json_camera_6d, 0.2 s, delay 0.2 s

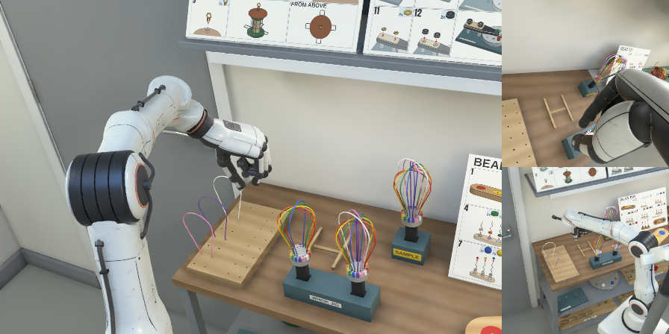R -7 31 1403, 14 81 58, 97 -22 7, 3, tips 21 49 177, 22 85 179, 9 62 105, -14 57 93, -30 56 84. Base. Camera 1098, -14 -81 -57
{"arm": {"position": [-0.007, 0.031, 1.403], "rotation": [-0.187, -0.550, 0.814, 0.972, -0.221, 0.074], "gripper": 0.003, "thumb": [0.021, 0.049, 0.177], "index": [0.022, 0.085, 0.179], "middle": [0.009, 0.062, 0.105], "ring": [-0.014, 0.057, 0.093], "little": [-0.030, 0.056, 0.084]}, "base": [0.000, 0.000, 0.000]}

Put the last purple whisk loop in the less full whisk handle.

{"arm": {"position": [-0.056, 0.040, 1.471], "rotation": [-0.588, -0.411, 0.696, 0.798, -0.436, 0.416], "gripper": 0.004, "thumb": [0.021, 0.048, 0.177], "index": [0.022, 0.085, 0.179], "middle": [0.009, 0.062, 0.105], "ring": [-0.014, 0.057, 0.093], "little": [-0.030, 0.056, 0.084]}, "base": [0.000, 0.000, 0.000]}
